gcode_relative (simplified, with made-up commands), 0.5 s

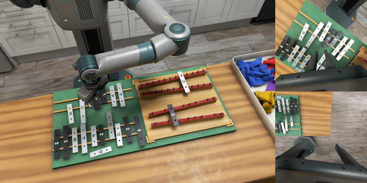R 480 -365 1140, 0 0 -100, 0 -100 0, 128. L 570 89 900, -6 -6 -100, -78 62 0, 28. Base. Camera 1095 259 1727, -57 1 -82, 6 100 -3

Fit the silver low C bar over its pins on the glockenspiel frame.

T1 G91 G1 X0.0 Y-0.7 Z-0.2
T2 G91 G1 X-11.1 Y-66.7 Z-27.4 A-1.1 B0.9 C-35.6 S27.8
